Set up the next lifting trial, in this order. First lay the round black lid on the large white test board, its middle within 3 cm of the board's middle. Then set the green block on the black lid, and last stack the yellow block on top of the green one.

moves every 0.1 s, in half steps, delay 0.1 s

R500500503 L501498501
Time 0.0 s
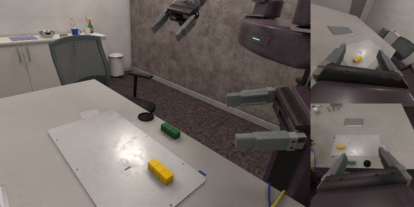C526 R509521423442560445426488566094e559419455 L537545329404522517511473596094e597472289

R497514503
R491534503499502499500
R483562503496506499500
R479588504494506497500
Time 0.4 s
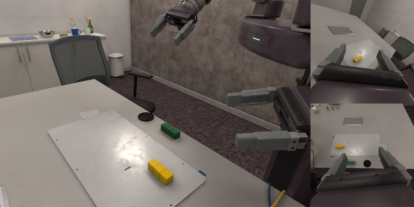C526 R508526424441560445426489567094e555422455 L537545329404522517511473596094e597472289

R477602505494506497500
R479606507496508499500
R484606507496510499500
R486606506496510496500
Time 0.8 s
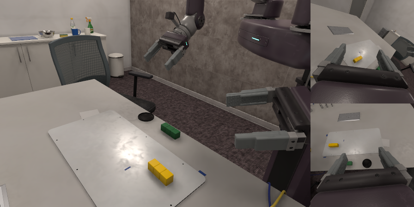C526 R503549424440558446429493571094e544443456 L537545329404522517511473596094e597472289

R486606506496508496500
R486608506494508497500
R489604506496508499500
R491598506497508497500
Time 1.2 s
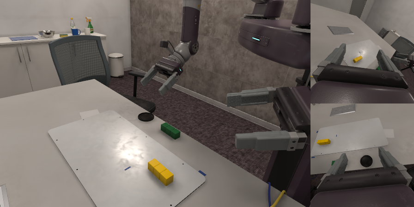C526 R499573424438557446433498574094e542468456 L537545329404522517511473596094e597472289

R494582506497508497500
R496558504
R499532504e514534497
R500512503501502499500
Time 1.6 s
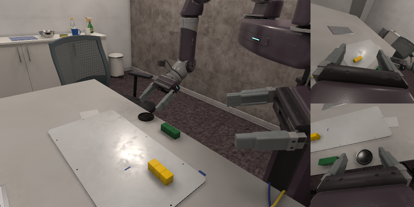C526 R497588425437557447436500577094e542486456 L537545329404522517511473596094e597472289

hold
hold
hold
hold
hold
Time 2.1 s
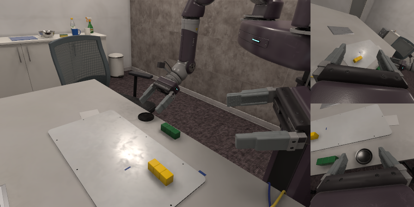C526 R497589425437558448437500577094e544487455 L537545329404522517511473596094e597472289

R501498504
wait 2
R500500500
R492512494
R485524487
